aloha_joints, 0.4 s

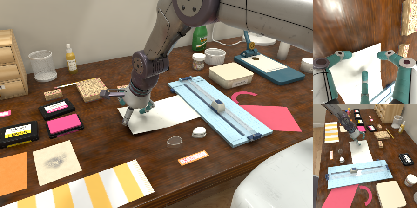R joints -12 78 67 6 52, 608 119 787, 46 10 -88, 70 -65 30, 57, tips 0 -36 116, 30 17 115, -30 17 115. Torso joints 675. Camera 12 308 1227, 76 -35 -55, -42 -91 0
[-0.211, 1.366, 1.171, 0.108, 0.901, 0.48, 0.000, -0.036, 0.116, 0.030, 0.017, 0.115, -0.030, 0.017, 0.115, 0.675]

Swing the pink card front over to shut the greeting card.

[-0.206, 1.349, 1.186, 0.111, 0.897, 0.46, 0.000, -0.032, 0.114, 0.030, 0.017, 0.115, -0.030, 0.017, 0.115, 0.675]
